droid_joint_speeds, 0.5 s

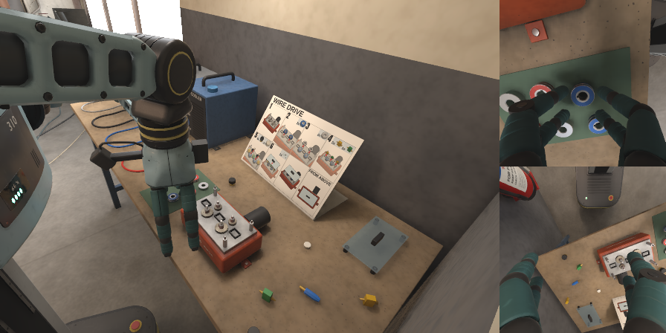R joints -19 147 40 116 -39 74 139, 380 -158 1151, 0 0 -100, 0 100 0, 112, tips 19 -66 131, 19 66 131, -19 66 131, -19 -66 131. L joints 75 67 -100 125 -110 74 -109, 363 237 858, 0 0 -100, -98 -18 0, 35, tips 19 26 131, 19 -26 131, -19 -26 131, -19 26 131. Torso joints 726. Base. Camera 388 -466 1456, 27 76 -58, 95 -29 6

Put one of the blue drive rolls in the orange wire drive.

[0.00, 0.00, 0.00, 0.00, 0.00, 0.00, 0.00, 0.00, 0.000, 0.000, 0.000, 0.000, 0.000, 0.000, 0.000, 0.000, 0.000, 0.000, 0.000, 0.000, -0.06, -0.03, -0.03, -0.06, -0.05, -0.06, 0.00, 0.69, 0.000, 0.008, 0.004, 0.000, -0.014, 0.005, 0.000, -0.014, 0.005, 0.000, 0.015, 0.005, 0.000, 0.000, 0.000, 0.000]
